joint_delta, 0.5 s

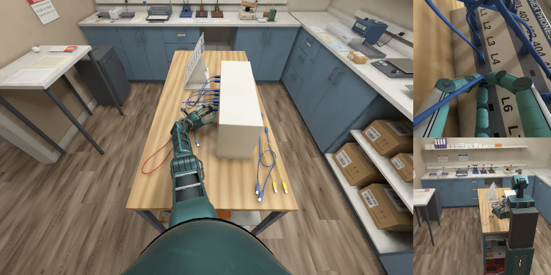R joints -13 49 31 -57 -36 119, 784 -23 61, 64 -76 2, -53 -43 73, 13, tips 0 -10 153, 13 7 152, -17 10 152. Torso joints 651. Base. Head 0 50. Camera 107 0 642, 64 0 -77, 0 -100 0

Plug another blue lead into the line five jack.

R500500500500500500487t500510495i485492494m500500500 B500500500
